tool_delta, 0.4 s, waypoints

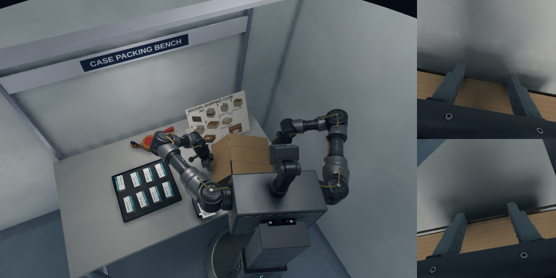R 416 1488 862, -8 100 0, 3 0 -100, 60. L 34 1576 851, 27 96 1, -3 0 100, 60. Base. Camera 1649, 1 83 55, 100 -2 0

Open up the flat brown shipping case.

R446501480500486500500 L496500482500487500499 B500500500
